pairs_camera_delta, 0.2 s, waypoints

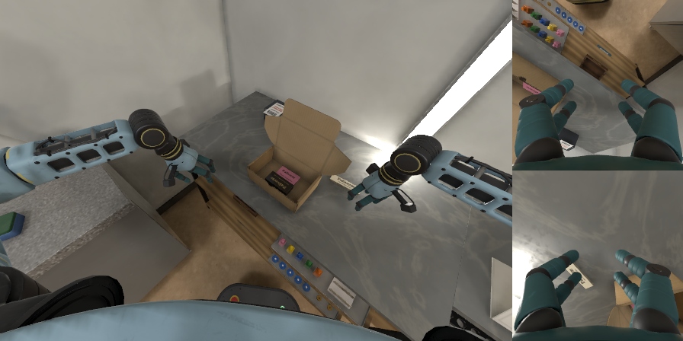R 336 89 562, 1 55 83, -94 30 -19, 49, tips 19 -33 131, 19 32 131, -19 33 131, -19 -33 131. L -182 14 579, 23 47 85, -97 1 25, 64, tips 19 40 131, 19 -41 131, -19 -40 131, -19 40 131. Base. Head 7 53. Camera 616, 0 -60 -80

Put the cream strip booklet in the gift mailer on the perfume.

R: position x=+46 y=-28 z=+44 rotation rx=-2.2 ry=-11.8 rz=-16.1 thumb thumb_x=+0 thumb_y=+1 thumb_z=+0 index index_x=+0 index_y=+1 index_z=+0 middle middle_x=+0 middle_y=+1 middle_z=+0 ring ring_x=+0 ring_y=+0 ring_z=+0 | L: position x=-1 y=+0 z=+0 rotation rx=-0.5 ry=-0.6 rz=+0.4 grip=+1 thumb thumb_x=+0 thumb_y=+0 thumb_z=-1 index index_x=+0 index_y=+0 index_z=+0 middle middle_x=+0 middle_y=+0 middle_z=+0 ring ring_x=+0 ring_y=-1 ring_z=-1 | base forward=+0 left=+0 turn_left=+0.0 | head pan=+0.1 tilt=+0.0
